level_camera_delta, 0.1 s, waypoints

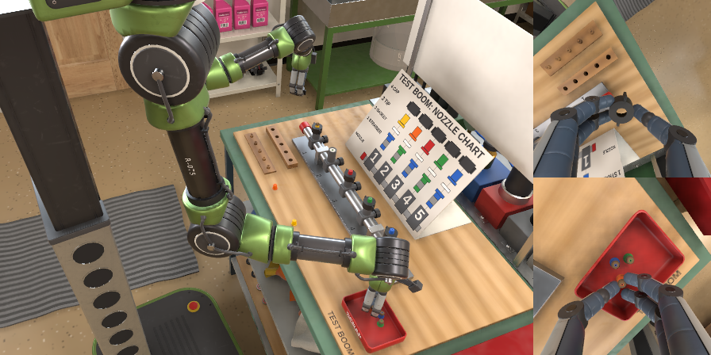R 277 992 579, -7 99 -14, -40 -16 -90, 2, tips 0 -12 146, 12 11 147, -12 5 145. L 130 859 1269, 0 100 0, 32 0 95, 23, tips 0 21 145, 12 -19 145, -12 -19 145. Base. Camera 1904, 2 70 71, 100 -3 0

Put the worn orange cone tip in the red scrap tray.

R499513500500499499498t500503499i500494498m500500501 L499500499500501500486t500476490i500521491m500519492 B500500500
